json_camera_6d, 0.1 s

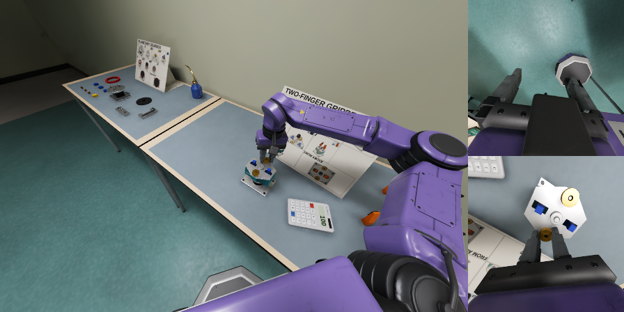R 125 9 595, 0 67 75, -100 3 -2, 25. L -554 94 305, 0 67 74, 97 -19 17, 94. Base. Head -15 48. Camera 1364, 0 -67 -74
{"right": {"position": [0.125, 0.009, 0.595], "rotation": [0.040, 0.745, -0.666, -0.999, 0.031, -0.025], "gripper": 0.025}, "left": {"position": [-0.554, 0.094, 0.305], "rotation": [-0.258, -0.719, 0.646, 0.966, -0.194, 0.170], "gripper": 0.094}, "base": [0.000, 0.000, 0.000], "head": [-0.262, 0.838]}

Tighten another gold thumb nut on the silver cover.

{"right": {"position": [0.125, 0.010, 0.596], "rotation": [0.021, 0.746, -0.666, -1.000, 0.018, -0.012], "gripper": 0.000}, "left": {"position": [-0.554, 0.094, 0.305], "rotation": [-0.258, -0.719, 0.645, 0.966, -0.194, 0.170], "gripper": 0.094}, "base": [0.000, 0.000, 0.000], "head": [-0.262, 0.839]}
